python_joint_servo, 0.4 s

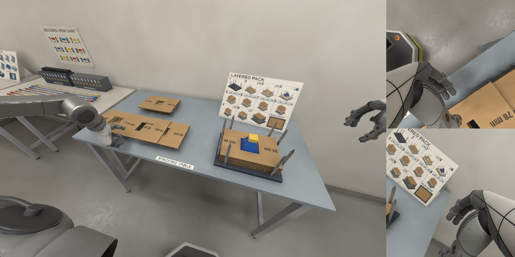R joints 57 102 -51 128 70 -58 58, 581 -433 264, 8 1 -100, 99 -8 8, 56, tips 13 15 134, 26 87 135, 7 87 135, -11 43 71. L joints 31 107 -48 114 -88 50 22, 497 483 107, 82 -3 -57, 57 -2 82, 38, tips 14 -24 134, 25 -77 136, 7 -78 136, -11 -44 71. Torso joints 698. Base. Head 14 41. Camera 135 21 554, 73 19 -66, 25 -97 0
right.servo_j([1.000, 1.781, -0.890, 2.227, 1.228, -1.017, 1.021])
right.gripper.move(0.056)
right.move_thumb(0.013, 0.015, 0.134)
right.move_index(0.026, 0.087, 0.135)
right.move_middle(0.007, 0.087, 0.135)
right.move_ring(-0.011, 0.043, 0.071)
left.servo_j([0.537, 1.866, -0.838, 1.996, -1.535, 0.875, 0.378])
left.gripper.move(0.038)
left.move_thumb(0.014, -0.024, 0.134)
left.move_index(0.025, -0.077, 0.136)
left.move_middle(0.007, -0.078, 0.136)
left.move_ring(-0.011, -0.044, 0.071)
torso.move(0.698)
base.move(0.000, 0.000, 0.000)
head.move(0.250, 0.721)

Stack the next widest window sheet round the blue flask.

right.move_index(0.026, 0.087, 0.136)
right.move_middle(0.007, 0.086, 0.135)
right.move_ring(-0.011, 0.043, 0.070)
left.servo_j([0.532, 1.855, -0.841, 1.993, -1.553, 0.873, 0.389])
left.move_thumb(0.014, -0.024, 0.135)
head.move(0.248, 0.722)
